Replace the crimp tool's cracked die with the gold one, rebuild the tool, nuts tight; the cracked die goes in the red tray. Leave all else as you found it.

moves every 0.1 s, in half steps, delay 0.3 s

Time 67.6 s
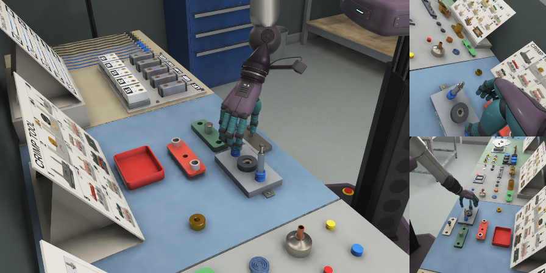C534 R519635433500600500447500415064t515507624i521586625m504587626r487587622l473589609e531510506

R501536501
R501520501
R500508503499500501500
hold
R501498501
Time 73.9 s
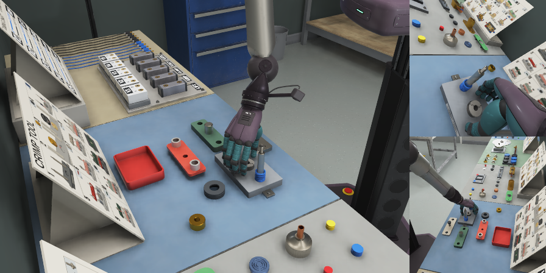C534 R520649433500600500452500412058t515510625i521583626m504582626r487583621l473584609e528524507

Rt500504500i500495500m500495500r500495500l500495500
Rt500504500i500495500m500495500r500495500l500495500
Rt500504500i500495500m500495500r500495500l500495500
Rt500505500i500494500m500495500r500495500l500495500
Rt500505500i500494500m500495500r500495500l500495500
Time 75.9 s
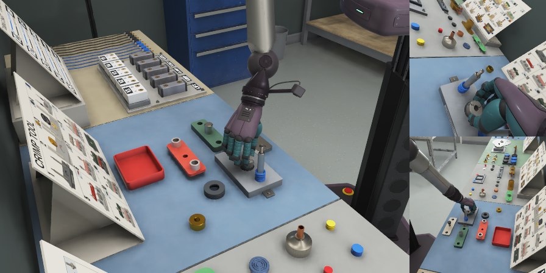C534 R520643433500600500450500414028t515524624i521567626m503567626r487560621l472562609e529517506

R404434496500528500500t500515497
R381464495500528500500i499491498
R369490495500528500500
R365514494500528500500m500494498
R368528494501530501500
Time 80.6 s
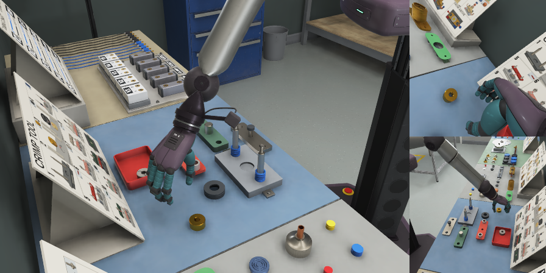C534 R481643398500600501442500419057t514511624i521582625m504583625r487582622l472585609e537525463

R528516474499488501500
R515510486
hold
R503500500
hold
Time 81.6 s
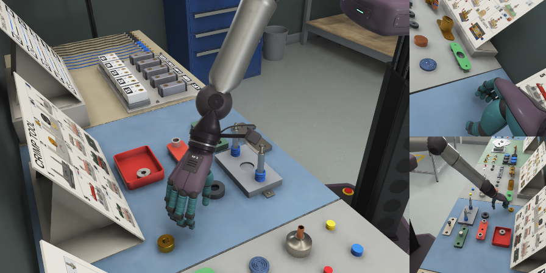C534 R489647389500600500452500412057t515511624i521582625m504583625r487582622l472585609e538531461

R459460528t500502500i500499500
R442456534t500506500i500496500m500497500
R434452537t500498500i500499500
R435456539e495494512
R442462534i500501500e496500507
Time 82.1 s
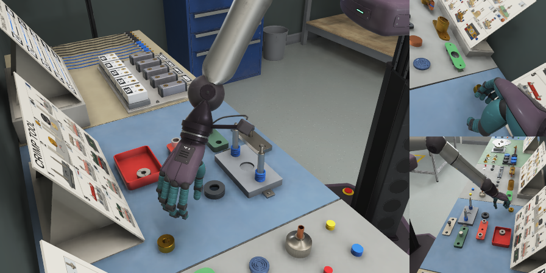C534 R484642392500600500452500412047t515518624i521578625m504580625r487578622l472581609e537528463

R455476529e495510506
R464486522
R480494517
hold
hold
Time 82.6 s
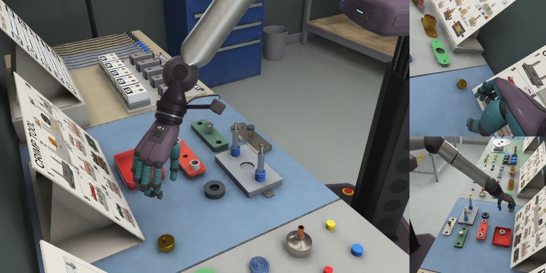C534 R470635399500600500452500412047t515516624i521578625m504578625r487578622l472581609e536527466

R501498501
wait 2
R504490493500498500500t500495500i500505500m500504500r500504500l500504500
R505478483500496500500
R508466464500494500500
R509460449500494500500t500499500
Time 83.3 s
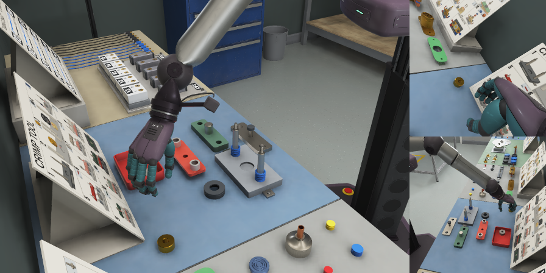C534 R469635400500600500452500412049t515515624i521579625m504579625r487579622l472582610e536528467

R512456430500492500500
R514454419500490500500
R516456417500490500500
R513464426500492500500
R510474439500494500500
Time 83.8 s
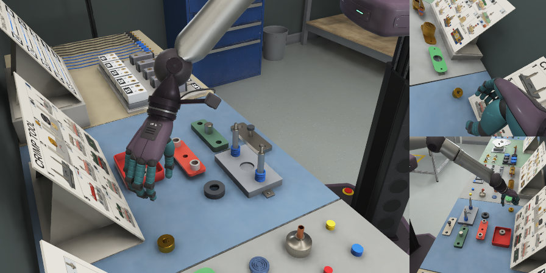C534 R470628390500600500456500410056t515511624i521582625m504582625r487582622l472585609e538527462

R509486454500494500500
R507492471
R505496488
hold
hold
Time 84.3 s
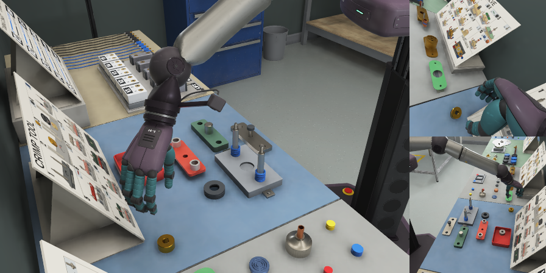C534 R472622375500600501461501408056t515511624i521582625m504582625r487582622l472585609e544535452

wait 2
R503498503
R503506503e500512497
R503520503e501528499
R503540503e501548499
R503556503e501564499
R501566501e501576499
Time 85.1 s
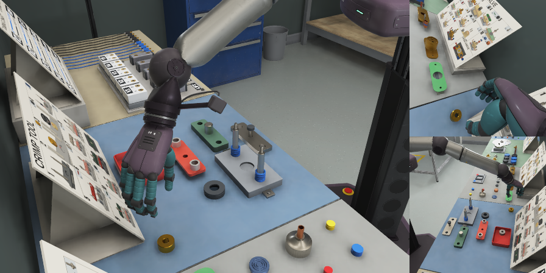C534 R472622375500600500462500408056t515511624i521582625m504582625r487582622l472585609e544535452

R503570503e501580499
R503566503e500574500
R503560503e500568500
R502556504e500564500
R502550504e500558500
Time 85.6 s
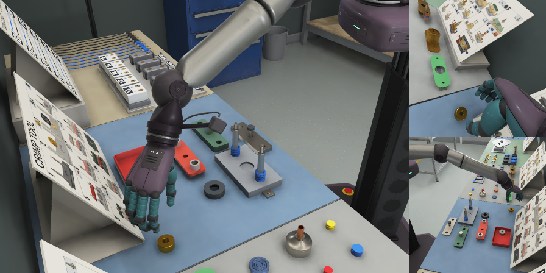C534 R473636375500600500462501408056t515511624i521582625m504582625r487582622l472585609e544550452

R503536503e500544500
R501516501e500524497
hold
hold
hold
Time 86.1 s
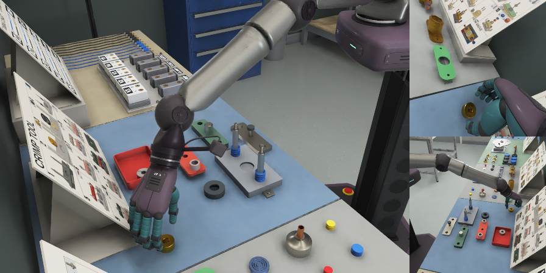C534 R473647375500600500462500408056t515511624i521582625m504582625r487582622l472585609e544560452

hold
hold
R504512504t500503500i500498500m500498500r500498500l500498500
R504524504t500506500i500495500m500495500r500495500l500496500
R504530504497502500500i500495500l500496500
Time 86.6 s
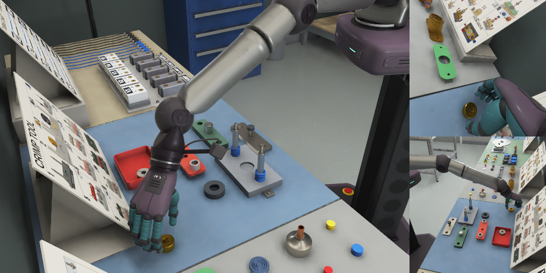C534 R472647374500600500462500408056t515511624i521582625m504582625r487582622l472585609e544561452

R503526503t500504500i500495500m500495500r500495500l500496500
R503516503t500504500i500495500m500495500r500495500l500496500
Rt500504500i500495500m500495500r500495500l500496500
Rt500504500i500495500m500495500r500495500l500496500
Rt500504500i500495500m500496500r500495500l500496500
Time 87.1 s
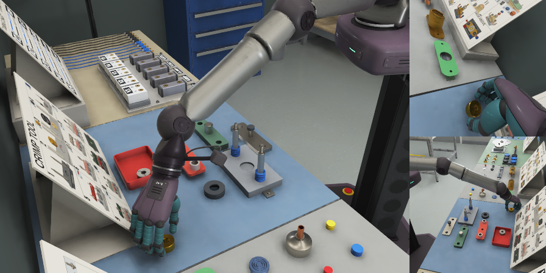C534 R473652375500600499461500408042t515518624i521575625m504575625r487575622l472579609e544565452

Rt500504500i500495500m500496500r500495500l500496500
Rt500504500i500495500m500496500r500495500l500496500
Rt500499500i500498500m500496500r500495500l500495500
Rt500502500m499500500r500496500l500493500
Rt500509498i500496499m500500499
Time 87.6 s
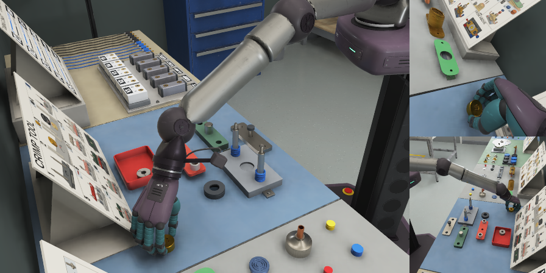C534 R473653375500600499461499408031t515523625i521568626m504568625r487567622l472572609e544565452

Rt501513497i500495498m500499499
Rt501511498
R503496503t501510498i499493498m500496499r500499500l501499500
R504484504
R506472508t501510498
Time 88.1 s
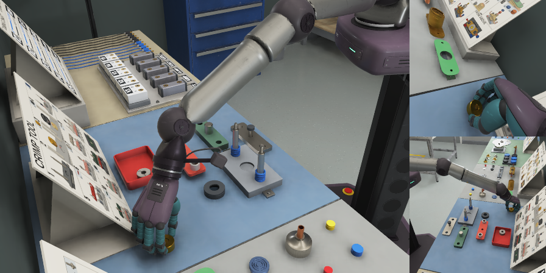C534 R473653375500600499461499408029t515525624i521568625m504568625r487563622l472565609e544565452

R517460523
R532458539500502500500
R551460563t501511498i500492499
R566466582500504500500t501513497i500491498m500496499
R579474595500504500500t501514497
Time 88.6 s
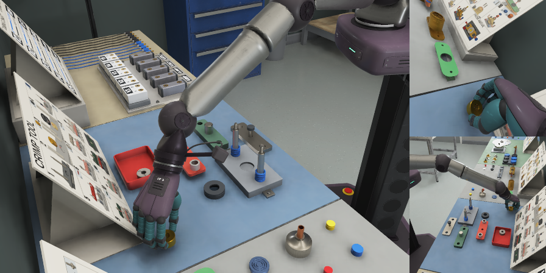C534 R475648377500600499460499408029t515524624i521568625m504568625r487562622l473564609e543554454

R586480602501506499500
R589486604
R590490606501504499500
R590494606501504499500
R590496606501504499500
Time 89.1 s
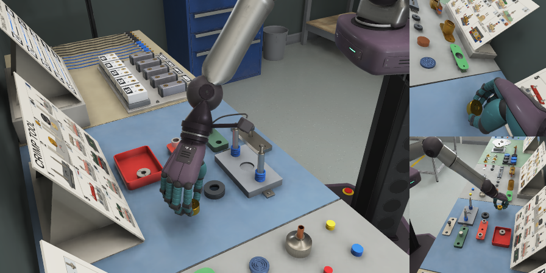C534 R490643396500600499457499410028t515525624i521568625m504568625r487562622l473564609e540529470

R587498603501504499500
R584500600500504500500
R577502594500504500500
R569504584
R559508569
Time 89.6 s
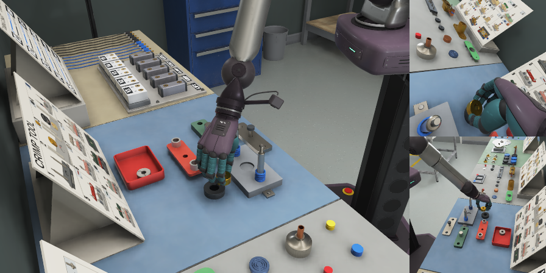C534 R508642417500600500454499411028t515525624i521568625m504568625r487562622l473564609e537520493

R548512554501502499500
R533516538
R521516524500502500500
R511512512
R505506507
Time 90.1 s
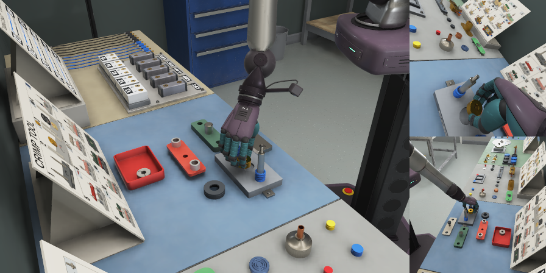C534 R519645431500600500453500412028t515525624i521568625m504568625r487562622l473564609e536521508

hold
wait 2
R501498501
hold
R501500501
R500504503
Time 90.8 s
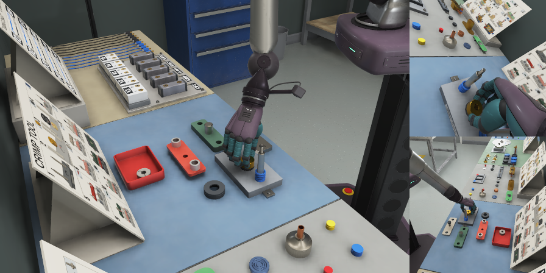C534 R520647433500600500452500412028t515525624i521568625m504568625r487562622l473564609e535523510

R500510503
R500512503
R501512501
hold
hold
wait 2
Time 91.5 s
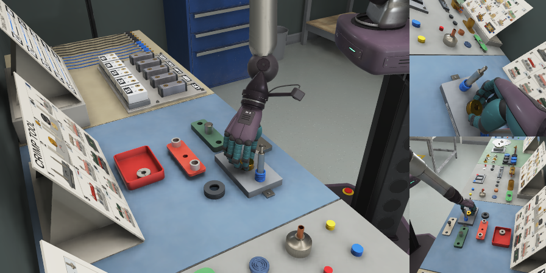C534 R520649433500600500452500412028t515525624i521568625m504568625r487562622l473564609e534526510

Rt501513497
Rt500506499i500496499m500498499
R501496501t500499500i500501500m500501500
R501488501t500497500i500502500m500502500r500503500l500503500
R500478500t500496500i500504500m500504500r500505500l500505500
R487466491t500489500i500511500m500511500r500514500l500516500
R472462477t500481500i500520500m500520500r500526500l500525499
R447464457500500500500
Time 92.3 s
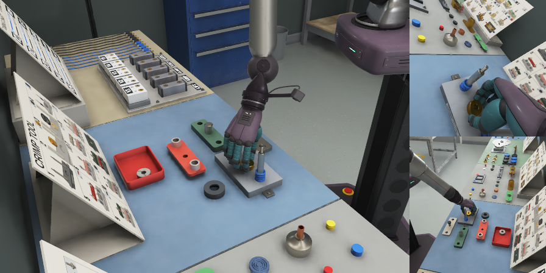C534 R520649433500600500452500412032t515523624i521570625m504569625r487563622l473565609e535525510

R432472441
R420482433
R422494435
R432508444500500500500
R447522457
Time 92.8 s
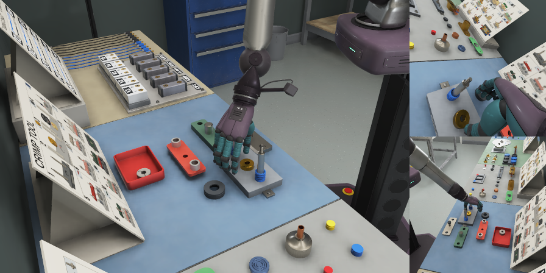C534 R513642427500600500452500412071t515504624i521590626m503589625r487590622l473591609e537519503

R466530475
R481530488
R494522495
hold
hold
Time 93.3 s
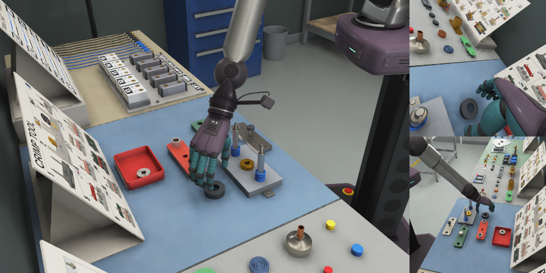C534 R499645415501600500452500412073t515503624i521591625m503590625r487591622l473591609e536524488

hold
hold
R503512503t500506500i500495500m501495500r500495500l500495501
R501526501l500495501
R501534501t500505500i500495500m500495500r500495500l499497500
R501530501t500505500i500495500m500495500r500495500l499502499
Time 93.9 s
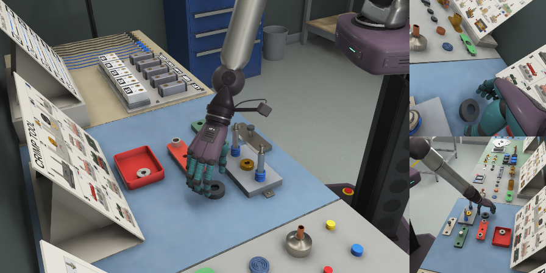C534 R498648415500600500452500412072t515503624i521590625m504590625r487591622l473590609e535526488

R503518503i500495500m500495500r500495500l499503498
R503508503t500504500i500495500m500495500r500495500l499503498
Rt500504500i500495500m500495500r500495500l499508498
Rt500504500i500495500m500495500r500495500
Rt500504500i500495500m500495500r500495500
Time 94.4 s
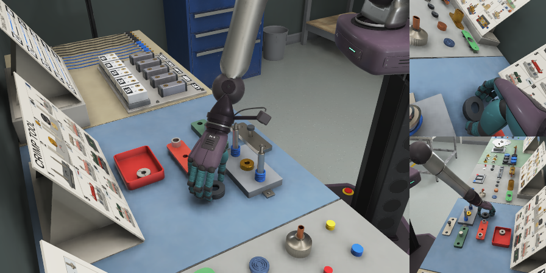C534 R498653415500600500452500412055t515511624i521582625m504581625r487582622l473582611e533531488

Rt500499500i499500500m500495500r500495500
Rt500502500i500499500m500499500r500495500
Rt500510499i500495499
Rt501517498i500491499m500498499
Rt501518497i499491499m500496499l500499500
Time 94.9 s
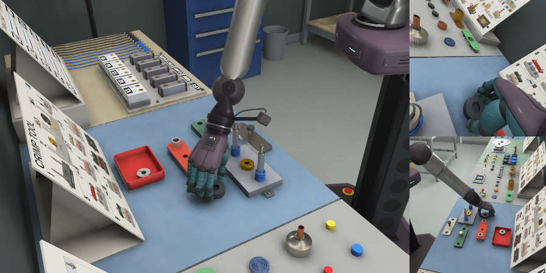C534 R498654415500600500452500412048t515513624i521578626m504575625r487574622l472590609e533532488

Rt501518497i499490498m500494498r500499500
R501496501i499489498
R503486503r500499500l500498500
R507472507m500494499
R519458517
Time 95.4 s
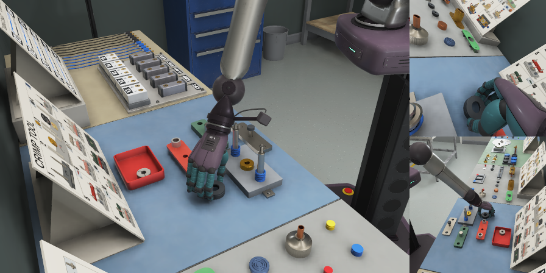C534 R498654415500600500452500412045t515517624i521577625m504576625r487571622l472589609e533532488

R537450531
R556446548l500499500
R571446561
R580454567
R578466565l500499500e517466574
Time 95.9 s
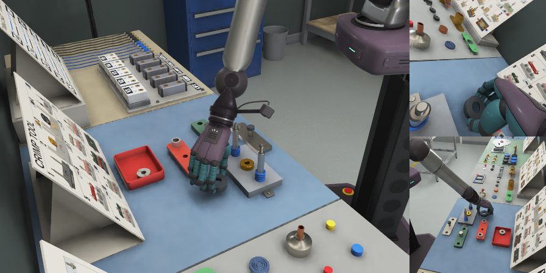C534 R502647418500600500452500412045t515516624i521577625m504575625r487570622l472587609e536524493

R568488556
R553508545
R534522528
R519526515l500499500
R507518507
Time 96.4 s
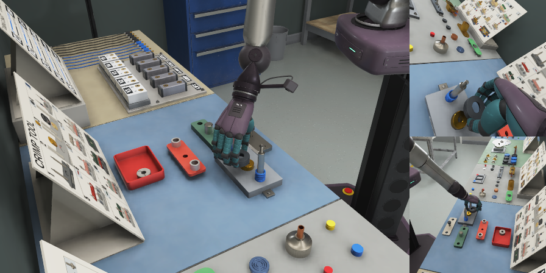C534 R517640430500600500452500412045t515516624i521577625m504575625r487570622l472585609e538517508

hold
hold
Rl500499500
hold
R501498501
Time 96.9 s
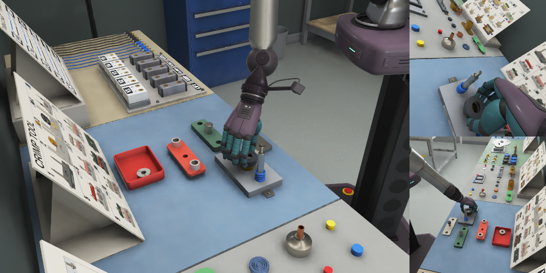C534 R520644433500600500452500412045t515516624i521577625m504575625r487570622l472584609e537521510

hold
R501500501
R500502503
R500506503
R500510503
R501512501
R501514501
R501512501
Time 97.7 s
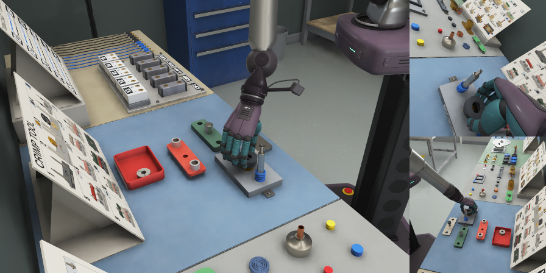C534 R520646433500600500452500412045t515516624i521577625m504575625r487570622l472583609e536522510

R501510501
R501506501
hold
hold
hold
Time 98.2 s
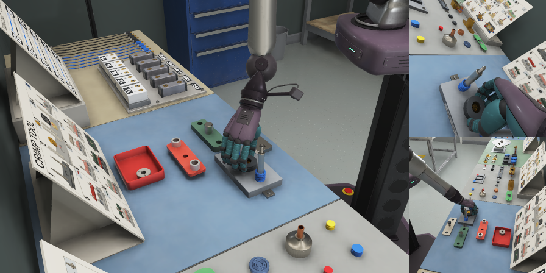C534 R519648433500600500452500412045t515516624i521577625m504575625r487570622l472583609e535525510

hold
Rt501515498i500491499m501495499l500499500
R503496503t500506500i500496500m500498500
R503486503t500499500i500501500m500501500r500501500l500501500
R501474501500502500500t500497500i500503500m500503500r500503500l500504500
R501456501500506500500t500496500i500505500m500505500r500505500l500505500
R499436501500510500500t500487500i500513500m500514500r500518500l501508499
R496416504500514500500t500487500i500512500m500514500r500519500
R490396505500518500500t500491500
